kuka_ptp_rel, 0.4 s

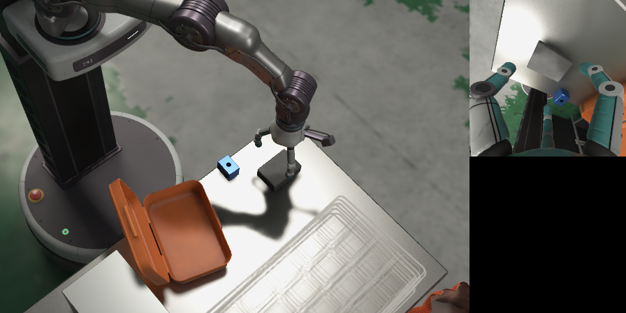R joints -25 75 51 55 115, 512 210 97, 0 0 -100, 0 -100 0, 96, tips 0 -55 123, 47 27 123, -47 27 123. Torso joints 730. Camera 943 -397 1417, -33 34 -88, 66 75 5

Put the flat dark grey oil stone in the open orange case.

PTP_REL {A1 0.17, A2 12.10, A3 -12.18, A4 0.10, A5 -0.42}
GRIP(96.7)
